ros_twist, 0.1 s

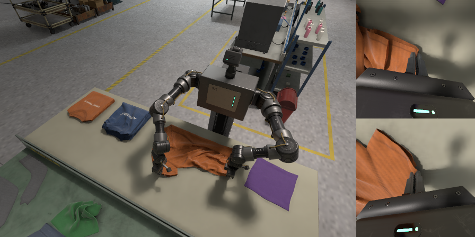R 639 -206 846, -1 0 -100, 100 -2 -1, 3. L 446 212 857, -10 -1 -99, 99 11 -10, 4. Base. Camera 1147 169 2016, -62 -31 -72, -46 89 2

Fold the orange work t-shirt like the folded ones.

right_twist: {linear: {x: 0.019, y: -0.020, z: 0.011}, angular: {x: 0.00, y: 0.00, z: 0.00}}
right_gripper: {position: 0.000}
left_twist: {linear: {x: 0.095, y: 0.059, z: 0.017}, angular: {x: -0.09, y: 0.19, z: -0.05}}
left_gripper: {position: 0.006}
cmd_vel: {linear: {x: 0.000, y: 0.000}, angular: {z: 0.00}}
